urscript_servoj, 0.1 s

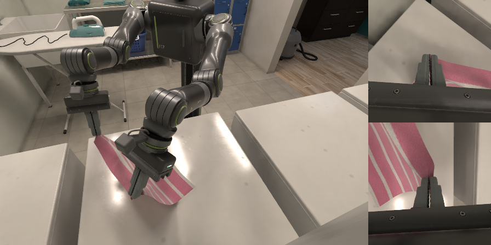R joints 85 -10 34 13 -91 -20, 732 74 178, 31 19 -93, 74 -67 11, 2. L joints 73 25 41 26 -80 -12, 828 312 193, 58 -10 -81, -19 -98 -1, 2. Torso joints 652. Camera 929 494 595, -62 -33 -71, -48 88 0
servoj([1.4760, -0.1667, 0.5878, 0.2225, -1.5877, -0.3485]) # right
rq_move(250) # right
servoj([1.2667, 0.4335, 0.7148, 0.4578, -1.3880, -0.2139]) # left
rq_move(250) # left
set_torso([0.652])

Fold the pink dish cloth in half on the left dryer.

servoj([1.5640, -0.1441, 0.5242, 0.2084, -1.5064, -0.4153]) # right
rq_move(253) # right
servoj([1.3691, 0.4561, 0.6209, 0.4652, -1.3908, -0.1842]) # left
rq_move(251) # left
